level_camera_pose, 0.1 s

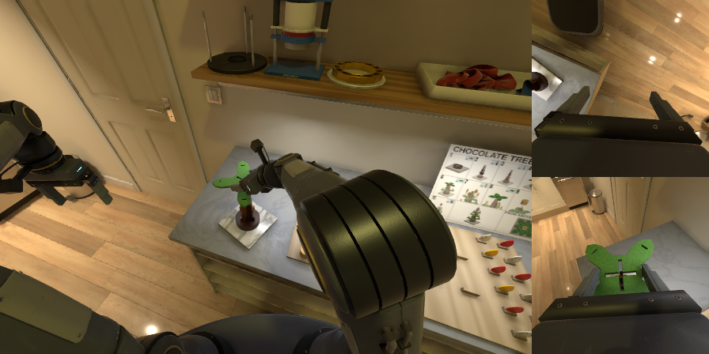R -70 473 455, -59 64 50, 65 0 76, 77. L -472 421 335, 0 100 0, -100 0 -3, 110. Base. Camera 1585, 0 71 70, 100 0 0
R483618364441564550565500576077 L382605334500600500400500497110 B500500500

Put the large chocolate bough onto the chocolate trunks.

R483619364441564550565500576071
